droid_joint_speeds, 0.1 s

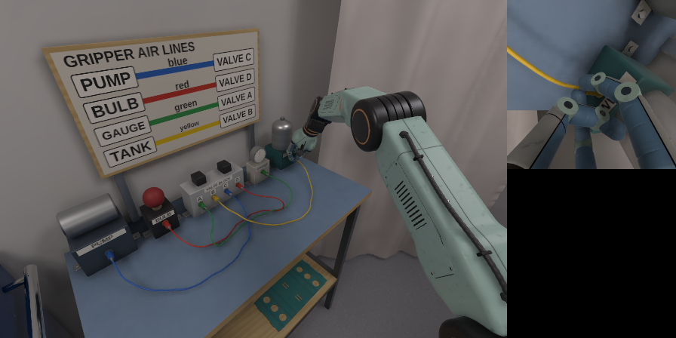R joints 47 50 56 30 49 -49, 532 -501 53, 43 -8 -90, 88 -19 44, 24, tips 0 28 101, 9 -14 141, -8 -13 140. Torso joints 200. Base. Camera 142 269 564, 51 -66 -55, -80 -60 -3

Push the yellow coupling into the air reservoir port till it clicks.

[-0.02, 0.01, 0.00, -0.01, -0.01, 0.01, 0.93, 0.000, 0.000, 0.000, 0.000, 0.000, 0.000, 0.000, 0.000, 0.000, 0.000, 0.000, 0.000, 0.00]
